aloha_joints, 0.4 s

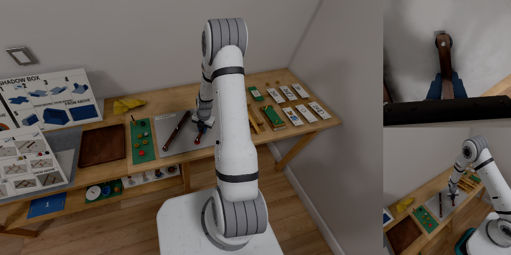R joints 7 47 115 0 18 32, 523 -60 34, 0 0 -100, -63 -78 0, 19. Torso joints 580. Base. Head -14 53. Camera -4 132 803, 58 -14 -80, -24 -97 0
[0.128, 0.813, 2.015, -0.005, 0.311, 0.557, 0.17, 0.580, 0.000, 0.000, 0.000, -0.243, 0.925]

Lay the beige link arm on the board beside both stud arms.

[0.128, 0.810, 2.016, -0.005, 0.314, 0.557, 0.27, 0.580, 0.000, 0.000, 0.000, -0.243, 0.925]
